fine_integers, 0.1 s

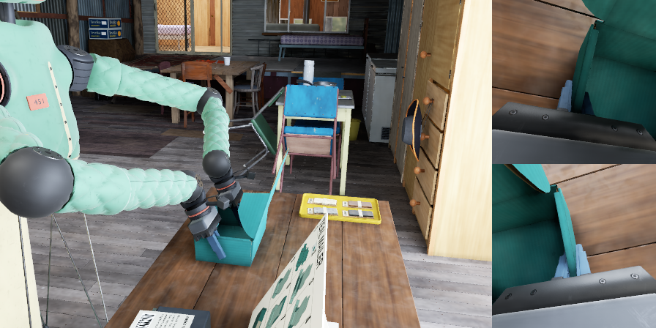R 696 -77 31, 47 1 -88, 3 -100 0, 9. L 699 158 19, 42 2 -91, 4 -100 0, 10. Base. Camera 1018 -1161 646, -22 93 -30, 97 23 1
69612,-7676,3124,-30454,-505,-7569,917,69873,15842,1860,-30594,-601,-6723,979,0,0,0

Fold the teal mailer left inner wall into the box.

69751,-7591,2439,-30444,-613,-7508,0,70430,15831,3635,-30434,-607,-7460,2521,2,-10,-5
